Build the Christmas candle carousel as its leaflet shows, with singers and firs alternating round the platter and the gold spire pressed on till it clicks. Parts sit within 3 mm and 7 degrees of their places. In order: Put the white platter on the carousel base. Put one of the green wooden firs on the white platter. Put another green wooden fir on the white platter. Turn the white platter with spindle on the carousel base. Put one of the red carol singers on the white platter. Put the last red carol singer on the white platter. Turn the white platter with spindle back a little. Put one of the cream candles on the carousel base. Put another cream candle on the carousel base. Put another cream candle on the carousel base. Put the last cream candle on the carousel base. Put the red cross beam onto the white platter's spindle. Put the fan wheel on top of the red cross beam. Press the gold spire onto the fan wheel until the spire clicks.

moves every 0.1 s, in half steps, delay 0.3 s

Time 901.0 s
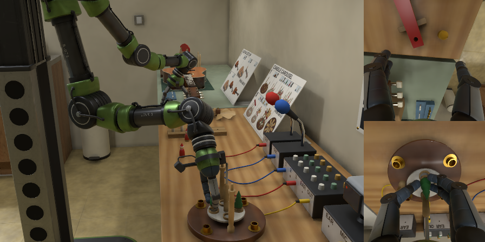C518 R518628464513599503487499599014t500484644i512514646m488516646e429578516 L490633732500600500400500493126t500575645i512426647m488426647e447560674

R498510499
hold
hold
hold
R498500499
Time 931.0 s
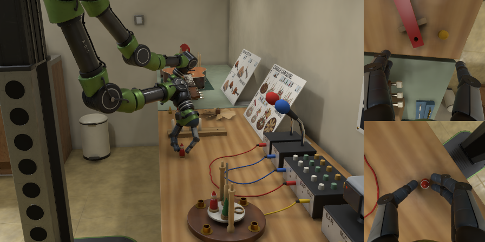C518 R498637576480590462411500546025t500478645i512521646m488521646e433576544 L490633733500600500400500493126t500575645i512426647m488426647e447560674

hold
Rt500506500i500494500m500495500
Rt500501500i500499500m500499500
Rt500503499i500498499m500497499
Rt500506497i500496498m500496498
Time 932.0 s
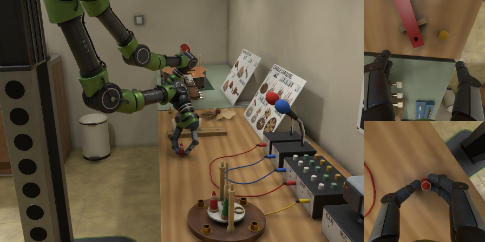C518 R498639576480591462411500546014t500485644i512515646m488516646e433576544 L490633733500600500400500493126t500575645i512426647m488426647e447560674

hold
hold
R498480499t500505498i500496499
R498456499
R502428497t500506498i500495499m500494498
R509408491500502500500
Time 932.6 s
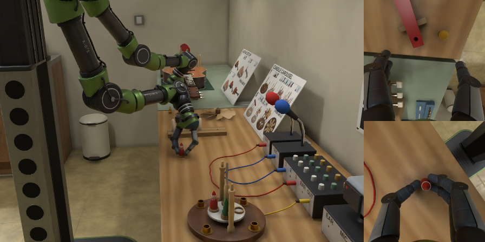C518 R498639576480591462411500546014t500485645i512515646m488516646e433576544 L490633733500600500400500493126t500575645i512426647m488426647e447560674

R525406475500508500500
R545418461500514500500t500507498i500494498m500493498
R571444439500520500500
R590470422499526502500
R599488409499528502500
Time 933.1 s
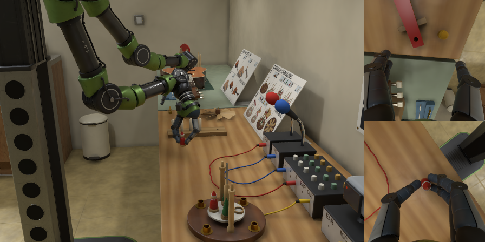C518 R499626575480591463412500547013t500485645i512515646m488516646e433576543 L490633733500600500400500493126t500575645i512426647m488426647e447560674

R601496401500530500500
R597498396499532497500
R593498392499532497500
R587498386499534497500
R579496379500534500500
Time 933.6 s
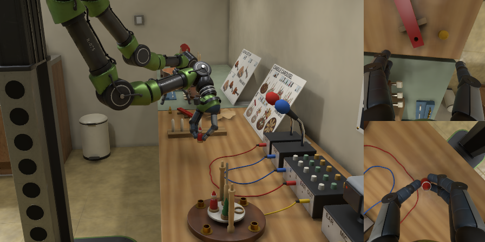C518 R517619560473590467421499562013t500485645i512515646m488515647e444572543 L490633733500600500400500493126t500575645i512426647m488426647e447560674

R569496373500534500500
R558496368498534499500
R547496363499536497500
R535496359499536497500
R521496356499536497500
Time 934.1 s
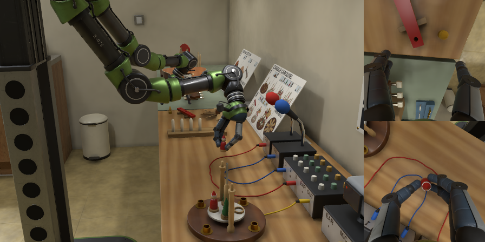C518 R535619537466590475439499579013t500485645i512515646m488515647e460566539 L490633733500600500400500493126t500575645i512426647m488426647e447560674

R510496356498534499500
R499498355500534500500
R489498356500532500500
R482498357500532500500
R476500358498532499500
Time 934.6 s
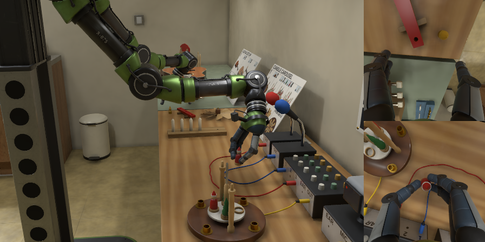C518 R542618509461591484461500592013t500485645i512515646m488515647e471560528 L490633733500600500400500493126t500575645i512426647m488426647e447560674

R473502361498530499500
R470506369498528499500
R474520391500524500500
R480534418500518500500
R487544449
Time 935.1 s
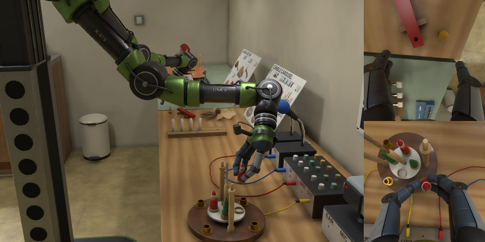C518 R539618480458591493483499599013t500485645i512515646m488516647e474556514 L490633732500600500400500493126t500575645i512426647m488426647e447560674

R491542475498506499500
R494530490
hold
hold
hold
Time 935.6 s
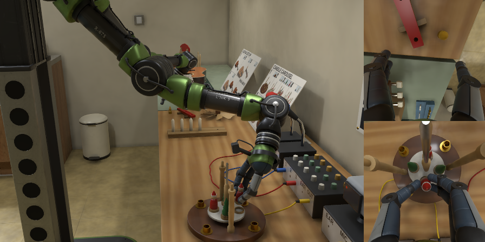C518 R536625463457590499495499600013t500485645i512514646m488516647e478551505 L490632732500600500400500493126t500575645i512426647m488426647e447560674

hold
hold
R497498501
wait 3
R496498500501500498500
R496500500506500494500
R494500499510500487500
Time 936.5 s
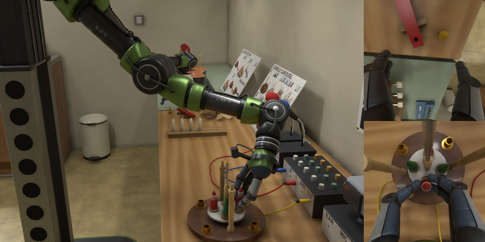C518 R536627463458591498496500600013t500485645i512514646m488516647e479550504 L490633732500600500400500493126t500575645i512426647m488426647e447560674

R494502499512500484500
R492502498512500484500
R494506499
R496508500504500493500
R498512499
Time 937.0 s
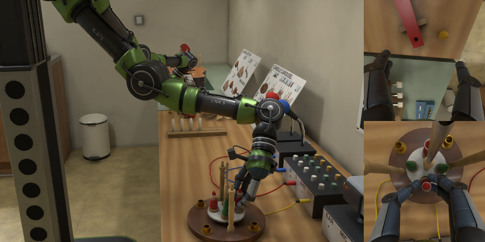C518 R535628463464593503496495600013t500485645i512514646m488516647e475554504 L490633732500600500400500493126t500575645i512426647m488426647e447560674

R498512499
hold
Rm500492497
hold
hold
